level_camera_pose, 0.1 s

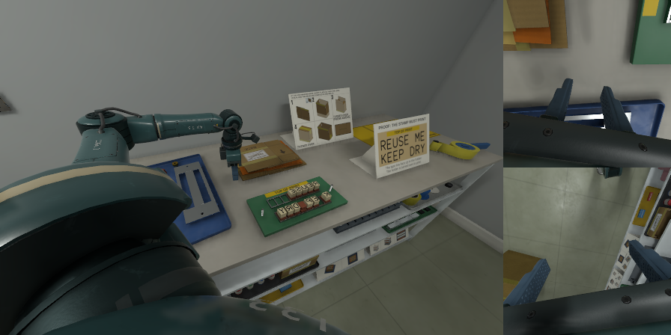R 429 220 -116, 0 100 0, -72 0 70, 110. L -64 417 499, 1 100 0, 16 0 -99, 40. Base. Head 44 38. Camera 1369, 0 61 79, 100 0 0
R607555221500600500428500570110 L484604375501600500516500401040 B500500500 E500500

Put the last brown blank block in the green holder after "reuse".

L468604379500600500509500400040 E499500
